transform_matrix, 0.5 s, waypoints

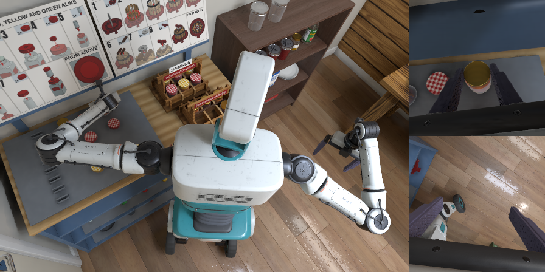R 190 -484 1007, 0 0 -100, -50 -86 0, 128. L 460 560 915, 51 40 -76, 62 -79 0, 51. Base. Camera -311 116 2054, 48 -5 -88, 4 -100 8
right matrix: 0.864 -0.503 0.001 0.190 -0.503 -0.864 0.002 -0.484 0.000 -0.003 -1.000 1.007; gripper: 0.128
left matrix: 0.595 0.619 0.513 0.460 0.468 -0.786 0.404 0.560 0.653 0.000 -0.757 0.915; gripper: 0.051
base: 0.000 0.000 0.000

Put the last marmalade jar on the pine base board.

right matrix: 0.864 -0.503 0.002 0.190 -0.503 -0.864 0.003 -0.484 0.000 -0.003 -1.000 1.007
left matrix: 0.593 0.626 0.507 0.442 0.475 -0.780 0.407 0.522 0.651 -0.001 -0.759 0.942; gripper: 0.041
